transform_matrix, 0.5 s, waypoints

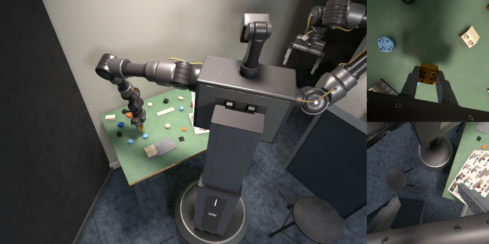R 266 -216 1377, -21 6 -98, 30 95 0, 110. L 167 565 804, 0 0 -100, 100 -10 0, 30. Base. Camera -725 38 2022, 63 17 -76, 27 -96 1
right matrix: -0.932 0.298 -0.208 0.266 0.291 0.954 0.063 -0.216 0.217 -0.002 -0.976 1.377; gripper: 0.110
left matrix: 0.096 0.995 0.000 0.167 0.995 -0.096 0.002 0.565 0.002 0.000 -1.000 0.804; gripper: 0.030
base: 0.000 0.000 0.000

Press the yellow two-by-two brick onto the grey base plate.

right matrix: -0.932 0.298 -0.208 0.266 0.291 0.954 0.064 -0.216 0.217 -0.001 -0.976 1.377
left matrix: -0.472 0.882 0.004 0.096 0.882 0.472 -0.004 0.443 -0.005 0.001 -1.000 0.809; gripper: 0.000
